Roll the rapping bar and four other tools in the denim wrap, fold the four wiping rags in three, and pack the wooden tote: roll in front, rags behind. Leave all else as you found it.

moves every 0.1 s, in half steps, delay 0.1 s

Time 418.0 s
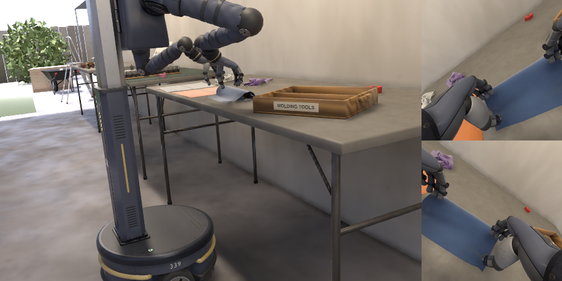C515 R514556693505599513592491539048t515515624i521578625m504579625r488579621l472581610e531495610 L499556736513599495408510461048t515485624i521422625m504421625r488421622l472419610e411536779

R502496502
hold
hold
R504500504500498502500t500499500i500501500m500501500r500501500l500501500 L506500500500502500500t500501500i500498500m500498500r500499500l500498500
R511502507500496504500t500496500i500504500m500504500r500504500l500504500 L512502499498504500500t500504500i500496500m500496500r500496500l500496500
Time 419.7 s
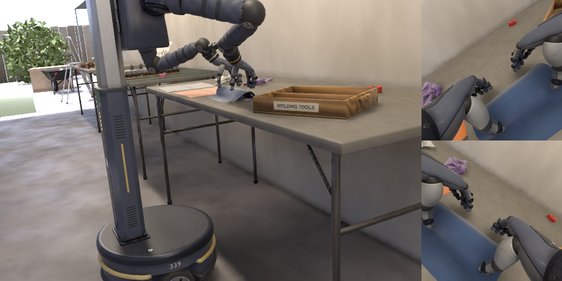C515 R528561706489598517584501554083t515498624i521595625m504596626r488596621l472596607e533489610 L516562734504598480402499478083t515502624i521405625m504404625r487404622l473407608e423534781

R498528498t500501500i500499500m500499500r500499500 L498526500
R500524498i499500500m500501500r500498500l500501500 L498526500500500500500t500498500i500501500r500502500l499498499
R500522498t500506501i500497501m500499500r500499500 L498522500502500498500m500501500
R500518500t500501500i500498500m500498500r500499500 L498518500
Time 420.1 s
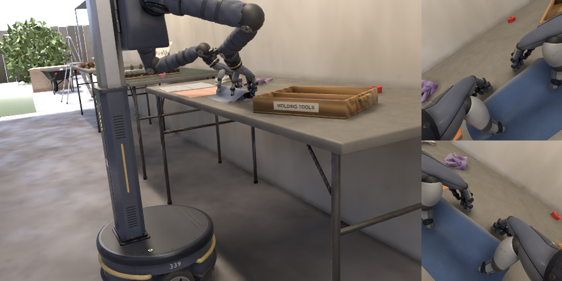C515 R527567705487598517584501555082t515498624i521595625m504596626r488596621l473595607e532492610 L516568734503598479402498478082t515502624i521405625m504405625r487404622l473407608e421535780

R500512500502500498500t500506501i500497501m500498500 L500512500i500501500m500501500l499497499
R500506500t500512501i500494501m500497500r500495500l500496502 L502508500500500498500
R500502500t500498500i500502500m500501500r500499500l500499500 L502502500
Rt500502500i500500499m500499500r500496500l500496502
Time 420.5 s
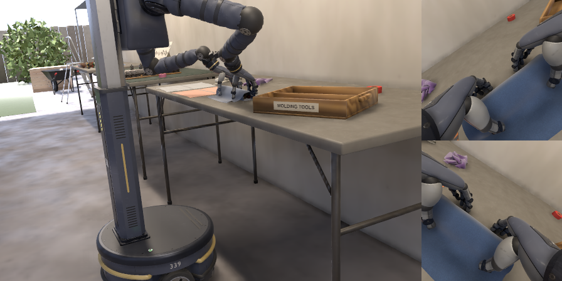C515 R527570705488598517584500555073t515505625i521592626m504594626r488594621l472595607e532494610 L516571734504598480402500478080t515500624i521406625m504406625r488405622l473406607e420535779

Rt500492499i500503499m500501500r500502500l500502499
Rr500502500l500501500
Rt500498499i500499500m500497500r500498500l500499501 Lt500496500i500504500m500504500r500503500l500503501
R500500500t500502500i500497500m500495500 Li500502500m500501500r500506500l500505502
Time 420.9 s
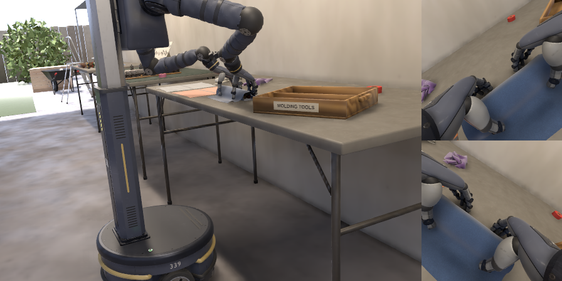C515 R527570705488598517584500554077t515501625i521593626m504594626r488593622l472594607e531494610 L516571734504598480402500478080t515500624i521406625m504406625r488405622l472405607e420535779

Rt500503500m500496500r500497500 Lt500491500i500505500m500502500r500507500l500505502
Ri501500500m500500499r500496500l500497501 Lt500498500i500502500
Rt500507500i500498500m500499500l500496501 Lt500494500i500504500m500503500r500504500l500504501
Rt500499500i500501500r500499500l500499501 Lt500502500i500500501r500498500l500498499
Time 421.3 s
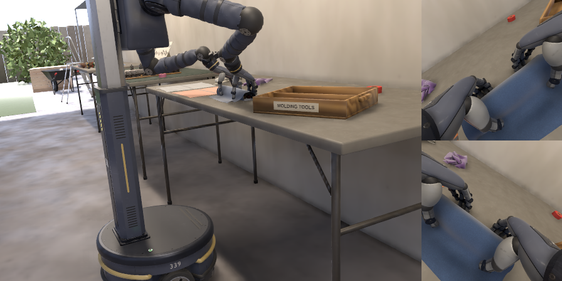C515 R528570705488598517584500554072t515503625i521591626m504590625r488589621l472591608e531494610 L516571734504598480402500478069t515494624i521411625m504408625r488412622l472410609e420535779

Rt500503500i500498500m500497500r500497500l500497500 Li500499500l500497499
Rt500508500i500495500m500496500r500496500l500497500 Li500499500l500498499
Rt500512500i500493500m500496500 Lt500497500i500501499m500503500r500503500l500503501
Rt500511500i500493500m500495500r500497500l500498500 Lt500498500i500500499m500501500r500505500l500505501
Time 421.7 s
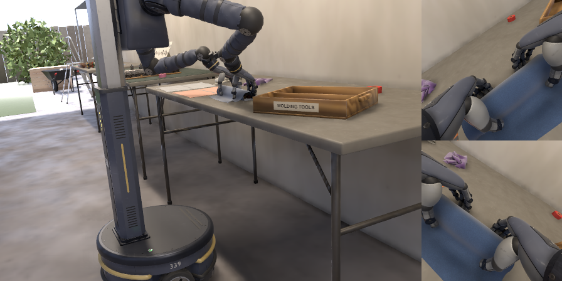C515 R528570705488598517584500554065t515508625i521588626m504587625r488585621l472587609e531494610 L516571734504598480402500478070t515495624i521411626m504410625r488411622l472409608e420535779

Rt500509499i500492500m500494500r500495500l500495500 Lt501493500i500503500m500502500r500505500
Rt500504499m500494500r500494500l500493500 Lt501488500i500506501m500504500r500504500l500504500
Ri500494499m500495499r500494500 Lt501485500i500508501m500505500r500503500
Rt500501500i500495500m500497500r500497500l500498500 Lt500488499i500508500m500505500r500504500l500503500
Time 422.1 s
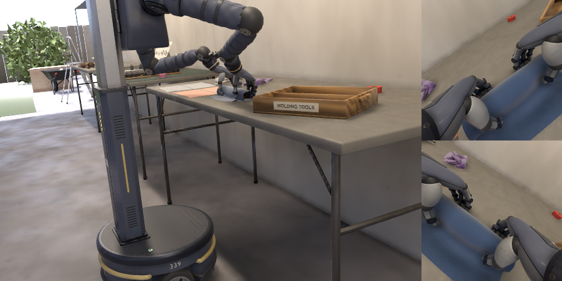C515 R528570705489598518584500554050t515517625i521583626m504581625r488580621l472581609e532494610 L516571734504598480402500478060t515489624i521414625m504413625r488416622l472414609e420535779

Rt500498500i500498500r500501500l500502500 Lt500490498i500508499m500505499r500505500l500504500
Rt500502500r500498500l500498500 Lt500490498i500509499m500505499l500504500
Rt500508499i500496499m500498499 Lt500489498m500505499r500504500l500504500
Rt500512498i500494499m500497499 Lt500489499i500508500m500505500r500504500l500503500
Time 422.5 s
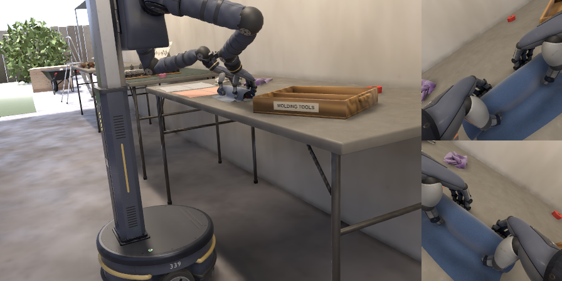C515 R527570705488598517584500554049t515516624i521581626m504579625r488577621l472580609e532494610 L516570734505598480402500478050t516483624i521417625m504418625r488421622l472419609e420535779

Rt500512498i500493499
Rt500513498i500493500m500497500r500499500l500499500 Lt500489499i500508500l500502500
Ri500492500m500497500r500498500 Lt500489498i500509499m500504499r500503500l500502500
Rt500505500i500496500m500498500l500499500 Lt500488498r500504500
